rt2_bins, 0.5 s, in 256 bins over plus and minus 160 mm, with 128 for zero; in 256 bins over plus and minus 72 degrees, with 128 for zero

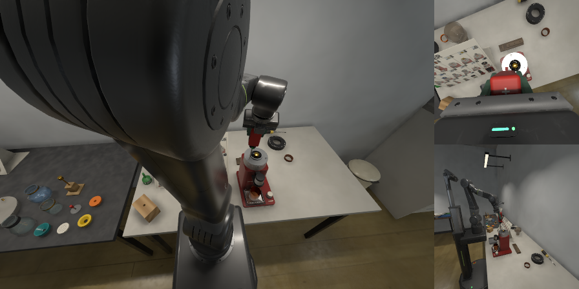R 349 -195 405, 34 -9 -94, -25 -97 0, 42. Base. Camera -91 -7 817, 69 -6 -72, -8 -100 0

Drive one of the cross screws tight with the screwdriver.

0 128 128 126 128 128 128 181 128 128 128
